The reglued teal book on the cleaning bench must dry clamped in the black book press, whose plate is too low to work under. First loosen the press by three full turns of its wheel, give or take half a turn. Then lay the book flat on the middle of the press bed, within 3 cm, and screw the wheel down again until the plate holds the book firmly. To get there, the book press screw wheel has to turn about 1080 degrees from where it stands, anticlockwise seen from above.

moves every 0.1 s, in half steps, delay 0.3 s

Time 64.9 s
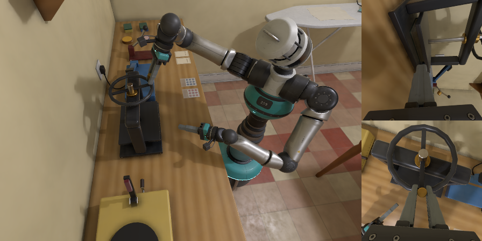C553 R469633401462592486466501594018e504619463 L499686386409519537482402508000e615692342

R420500424
R403500447500498504500
R394498478501500507500
R391498508
R395498543500500504500
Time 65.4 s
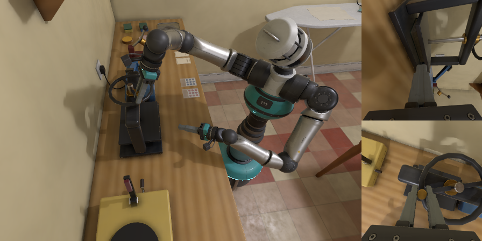C553 R457633376462591485466501594018e503611441 L499686386409519537482402508000e615692342

R406496572500500504500
R430496600
R458496613
R490496619
R520498612504500500500
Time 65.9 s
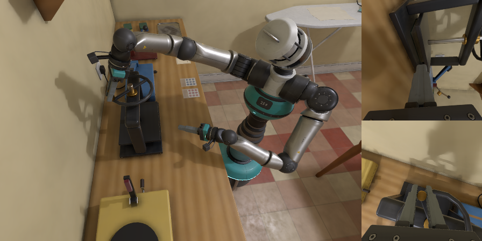C553 R430633382459590483465501594018e505610427 L499686386409519537482402507000e615692342

R548498603503500497500
R573500586504498495500
R591500561505498494500
R604500536
R609502506505500494500
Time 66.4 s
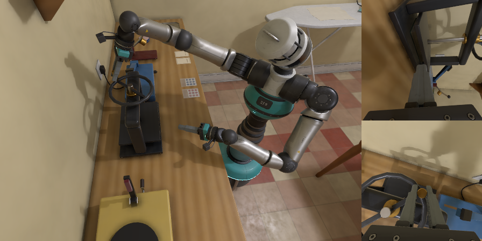C553 R435633412458589484466501594018e503617458 L499686386409519538482402508000e615692342

R607502476503500493500
R598502443e501482492
R578502419504496495500
R551502398
R525502391
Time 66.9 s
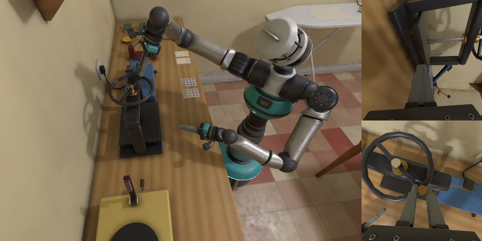C553 R463633413462591486467501594018e505622468 L499686387409519537482402508000e615692342

R501502406
R487502431502500501500
R488502464
hold
R499502497
